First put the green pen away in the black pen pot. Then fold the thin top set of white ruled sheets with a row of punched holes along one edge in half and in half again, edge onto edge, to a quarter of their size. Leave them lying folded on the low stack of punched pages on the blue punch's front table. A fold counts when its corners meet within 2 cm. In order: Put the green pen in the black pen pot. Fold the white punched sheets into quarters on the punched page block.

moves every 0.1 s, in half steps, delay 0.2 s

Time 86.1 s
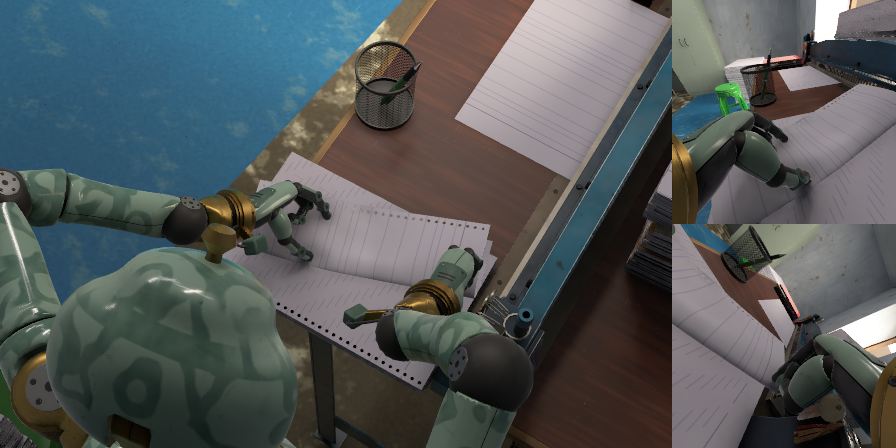C565 R544815372531594512543474586000t518537567i515539604m505536562e539735319 L498820393558578476462500408032t515493605i514432606m505463561e416761375

R501526497
R499508498i499502501
R498484496501498502500i499503501
R495472498502496504500
R481482496503494507500
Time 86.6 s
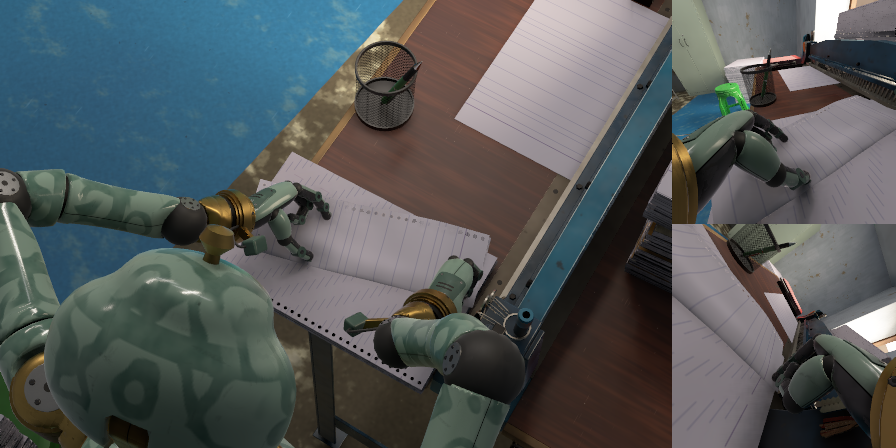C565 R544819372532594512544474586000t518537567i514540605m505536562e539738321 L498820393558578476462500408032t515492605i514432606m505463561e416761375

R475500493505494511500
R485518496503496507500i500499500
R495528498
R499524498
R499508498
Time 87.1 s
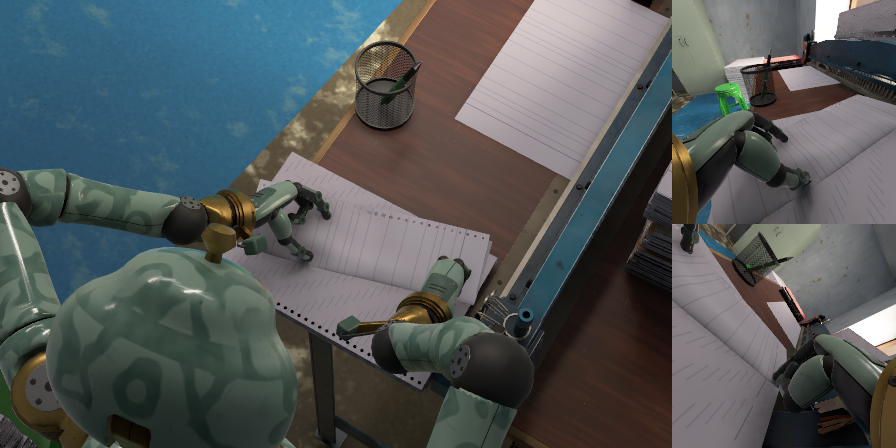C565 R540820371526595516542474587000t518537567i514541605m505536562e540738321 L498820393558578476462500408032t515493605i514432606m505463561e416761375

R495488498499498503500
R486472504503494507500i500499500
R467476510507490516500i500499500
R457492511509486520500i500499500
R465512509507488516500
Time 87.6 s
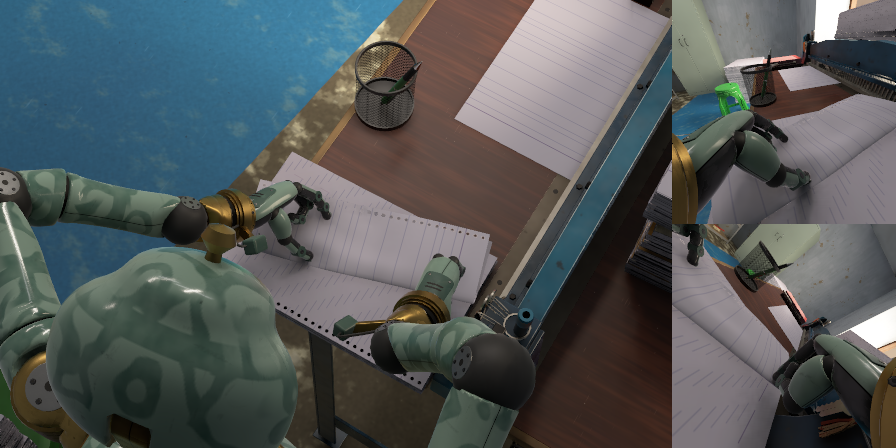C565 R536816373519596519540475588000t518537567i514541605m505536562e541736319 L498820393558578476462500408032t515493605i514432606m505463561e416761375

R478526505504494509500
R492526501502498505500
R499516498
R499500498
R494488501501498502500i500502501
